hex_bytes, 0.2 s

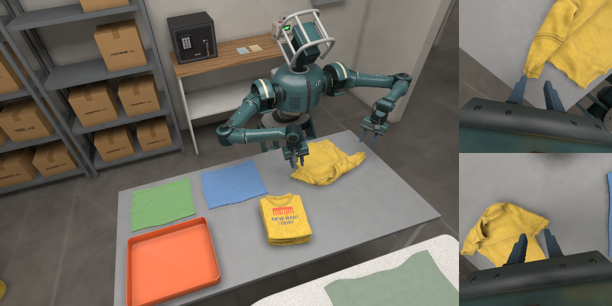R 241 915 884, 18 98 6, -98 18 -7, 35. L 609 914 1010, -18 98 -5, -76 -11 65, 35. Base. Camera 1818, -6 68 73, 100 9 0

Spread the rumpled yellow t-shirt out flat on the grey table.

81D7C279680E7F7984AF284A81B79F81580E8D4AD7800800800
